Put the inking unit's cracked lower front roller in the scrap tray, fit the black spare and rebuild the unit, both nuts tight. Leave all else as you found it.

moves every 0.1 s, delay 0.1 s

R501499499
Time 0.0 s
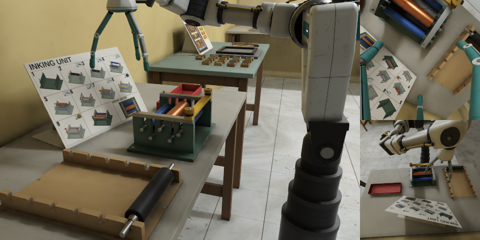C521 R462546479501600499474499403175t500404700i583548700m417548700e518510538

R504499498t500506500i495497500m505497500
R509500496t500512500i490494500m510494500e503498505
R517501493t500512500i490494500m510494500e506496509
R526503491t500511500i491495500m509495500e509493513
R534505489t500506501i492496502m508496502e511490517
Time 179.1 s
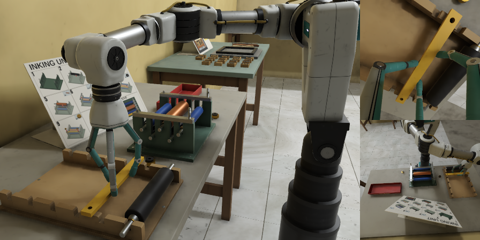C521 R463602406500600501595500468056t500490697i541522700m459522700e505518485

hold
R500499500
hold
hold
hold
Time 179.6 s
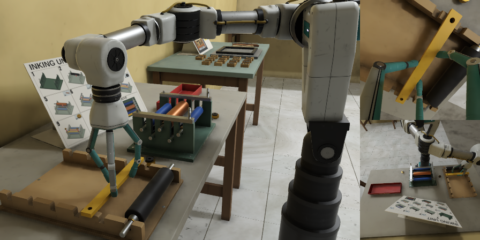C521 R463602407500600501595500468056t500490697i541522700m459522700e505518485

hold
Rt500491500i516509500m484509500
Rt500493499
Rt500494498i516509499m484509499
Rt500489501i505505499m494505499
Rt500485503i498501500m502501500
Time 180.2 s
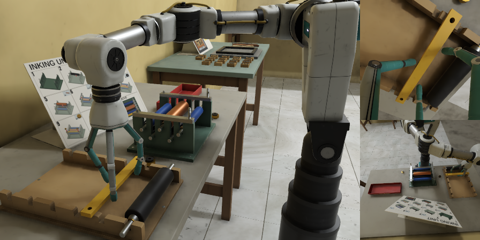C521 R463602407500600501595500468086t500483696i558531699m443531700e505518485

Rt500485503i495499500m505499500
Rt500491501
Ri497499500m503499500
Rt500498500
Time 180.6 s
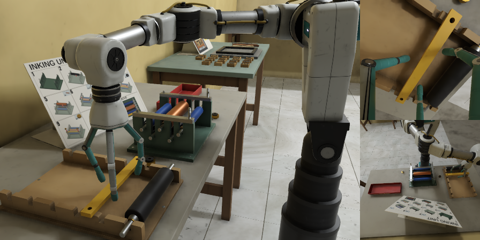C521 R463602407500600501595500468092t500465699i554530699m447531699e505518485

hold
hold
R501494500
R502488500
R501480500
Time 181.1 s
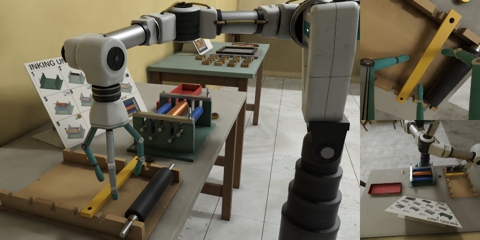C521 R463599407500600501595500468092t500464699i553530699m448530700e505517485

R501477500
R500483500
hold
R500497499
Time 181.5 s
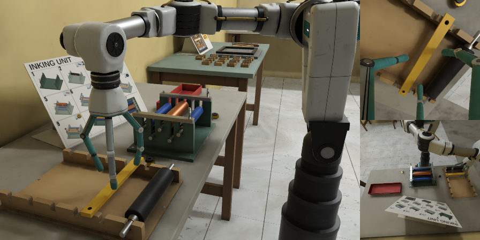C521 R463594407500600501595500468092t500464699i553530699m448530700e505514485

hold
hold
R501489500t500484500i492495500m508495500
R500478500t500481500i495497500m505497500
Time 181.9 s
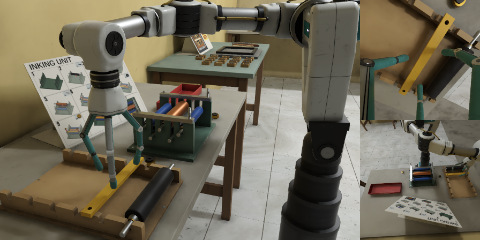C521 R463592407500600501595500468092t500455699i549528699m452528700e505514485

R500463500t500484500
R501454500
R501449501
R503450503500498500500
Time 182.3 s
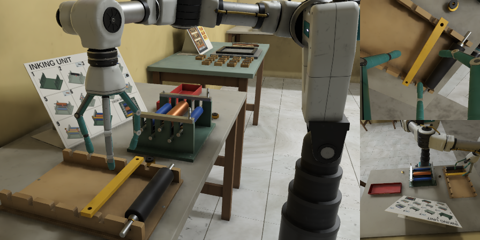C521 R463579407500600501595500468097t500445699i547527699m453527700e506506485

R507463511500491500500
R510477519500484500500
R512489526500479500500
R512494529500478499500
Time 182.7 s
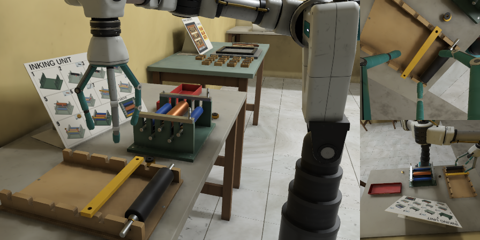C521 R465569413500600500599500483097t500445699i547527699m453527700e506501492

R513497530501478499500
R514498530501477499500
R514497530500477500500
R514497530500477500500
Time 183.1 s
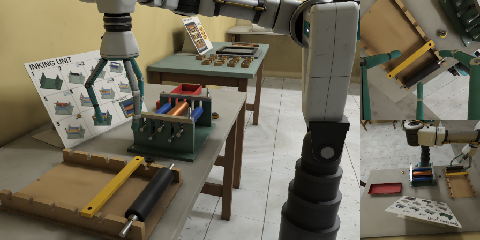C521 R470568424500600501599500512097t500445699i547527699m453527700e508500505

R514496529500478500500
R514496528501478499500
R513496528501478499500
R513497528501477499500
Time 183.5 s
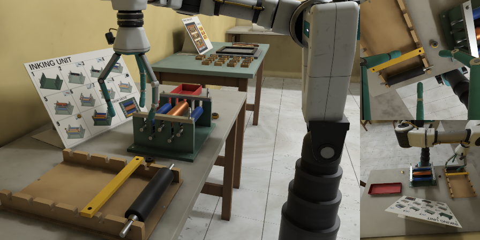C521 R475566436500600501591500543097t500445699i547527699m453527700e510501516

R513497529500477500500
R513498529500477500500
R513497529500478500500
R513497529501478499500
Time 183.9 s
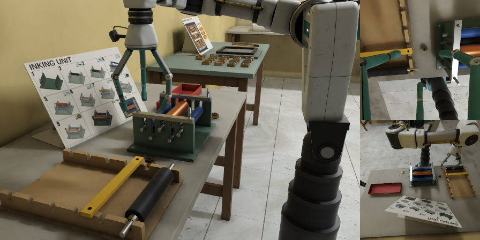C521 R480566447499600500575500567097t500445699i547527699m453527700e514502528

R513497529501478499500
R513498529501477499500
R513497528500477500500
R513496526500478500500e515500527
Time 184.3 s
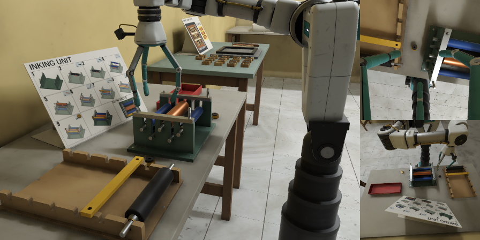C521 R484565457499600501556500583097t500445699i547527699m453527700e519503538

R512498525500478500500
R511504523501480499500
R508522518501486499500
R507539512
